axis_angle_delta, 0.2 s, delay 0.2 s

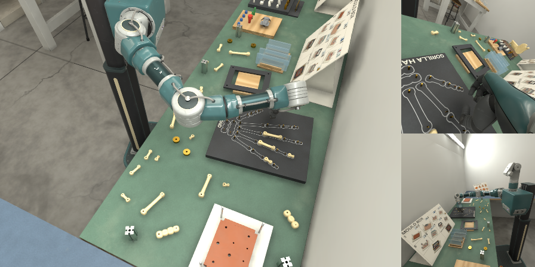R 571 -218 64, 0 1 -100, -31 95 1, 11, tips 17 28 107, 17 66 108, 6 44 74, -10 40 66, -21 40 59. Base. Camera 439 -959 877, -10 59 -80, 99 16 -1

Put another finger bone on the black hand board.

position: -10.5 5.5 -0.1; rotation: -0.01 0.00 1.00 29.1; gripper: 1.2; thumb: 0.0 0.0 0.0; index: 0.0 0.0 0.0; middle: -0.1 0.0 0.0; little: 0.0 0.0 0.0
base: 0.0 0.0 0.0
